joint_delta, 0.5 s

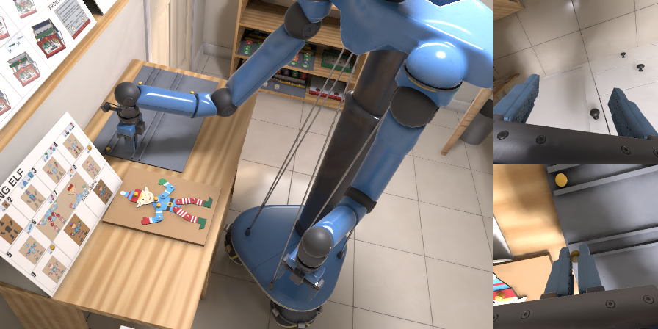R joints 19 31 78 0 -109 -150, 582 -385 60, 0 0 -100, -75 -66 0, 13. L joints 15 -1 117 0 -114 0, 407 303 28, 3 1 -100, -26 97 0, 94. Torso joints 654. Base. Camera 964 578 1120, -47 -49 -74, -80 58 13

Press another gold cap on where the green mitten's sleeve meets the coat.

R379462570501466429487 B500500500
